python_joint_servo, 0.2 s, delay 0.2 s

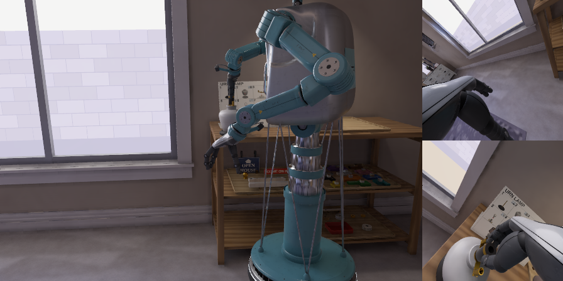R joints 95 30 -104 112 61 -106 144, 463 -188 944, 1 1 -100, 48 -88 0, 22, tips 14 27 124, 24 64 125, 6 65 125. L joints -56 22 20 126 34 -31 -5, 179 374 748, 0 0 -100, -100 0 0, 96, tips 15 12 123, 21 -106 124, 4 -106 125. Torso joints 323. Base. Camera -387 1330 1097, 53 -82 -22, -84 -54 -2
right.servo_j([1.653, 0.531, -1.820, 1.951, 1.059, -1.855, 2.506])
right.gripper.move(0.022)
right.move_thumb(0.014, 0.027, 0.124)
right.move_index(0.024, 0.064, 0.125)
right.move_middle(0.006, 0.065, 0.125)
left.servo_j([-0.979, 0.383, 0.354, 2.192, 0.587, -0.537, -0.086])
left.gripper.move(0.096)
left.move_thumb(0.015, 0.012, 0.123)
left.move_index(0.021, -0.106, 0.124)
left.move_middle(0.004, -0.106, 0.125)
torso.move(0.323)
base.move(0.000, 0.000, 0.000)

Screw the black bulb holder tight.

right.servo_j([1.692, 0.437, -1.862, 1.794, 1.263, -1.892, 2.749])
right.gripper.move(0.026)
right.move_thumb(0.014, 0.026, 0.124)
right.move_index(0.024, 0.067, 0.125)
right.move_middle(0.006, 0.067, 0.125)
left.servo_j([-0.980, 0.384, 0.354, 2.191, 0.589, -0.535, -0.086])
